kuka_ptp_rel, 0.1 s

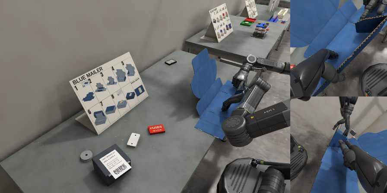R joints 17 45 -21 100 98 -76 -72, 371 -191 785, 0 31 -95, 0 95 31, 0, tips 56 104 74, 26 143 97, 5 40 64, -10 38 59, -24 37 54. L joints 53 32 -79 132 30 -98 77, 312 55 807, -18 4 -98, -96 18 19, 76, tips 19 -13 125, 21 -104 125, 4 -104 124, -13 -107 122, -28 -104 102. Torso joints 270. Base. Camera 198 1049 1550, 48 -64 -60, -79 -61 1

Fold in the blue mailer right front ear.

R: PTP_REL {A1 0.18, A2 0.17, A3 0.23, A4 -0.59, A5 0.38, A6 -0.40, A7 -0.49}
L: GRIP(78.5)
